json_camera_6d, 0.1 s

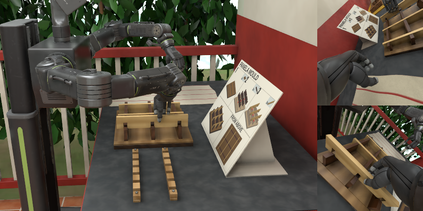R 0 45 1364, -6 95 31, -23 -32 92, 7, tips 13 30 105, 18 50 105, 4 49 105, -10 47 102, -23 47 92. L 65 -152 1736, 2 94 34, -60 -26 75, 28, tips 12 -19 105, 18 -59 106, 3 -60 105, -10 -60 102, -23 -61 92. Base. Camera 1392, -1 -94 -34
{"right": {"position": [0.000, 0.045, 1.364], "rotation": [-0.972, 0.021, -0.235, -0.230, -0.316, 0.921], "gripper": 0.007, "thumb": [0.013, 0.030, 0.105], "index": [0.018, 0.050, 0.105], "middle": [0.004, 0.049, 0.105], "ring": [-0.010, 0.047, 0.102], "little": [-0.023, 0.047, 0.092]}, "left": {"position": [0.065, -0.152, 1.736], "rotation": [-0.799, 0.218, -0.561, -0.601, -0.264, 0.754], "gripper": 0.028, "thumb": [0.012, -0.019, 0.105], "index": [0.018, -0.059, 0.106], "middle": [0.003, -0.060, 0.105], "ring": [-0.010, -0.060, 0.102], "little": [-0.023, -0.061, 0.092]}, "base": [0.000, 0.000, 0.000]}

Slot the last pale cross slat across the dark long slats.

{"right": {"position": [0.001, 0.052, 1.366], "rotation": [-0.972, 0.021, -0.235, -0.229, -0.316, 0.920], "gripper": 0.000, "thumb": [0.012, 0.045, 0.099], "index": [0.017, 0.041, 0.102], "middle": [0.003, 0.045, 0.104], "ring": [-0.010, 0.044, 0.101], "little": [-0.023, 0.048, 0.092]}, "left": {"position": [0.065, -0.151, 1.736], "rotation": [-0.799, 0.218, -0.561, -0.601, -0.264, 0.754], "gripper": 0.028, "thumb": [0.013, -0.019, 0.105], "index": [0.018, -0.059, 0.106], "middle": [0.003, -0.060, 0.105], "ring": [-0.010, -0.060, 0.102], "little": [-0.023, -0.061, 0.092]}, "base": [0.000, 0.000, 0.000]}
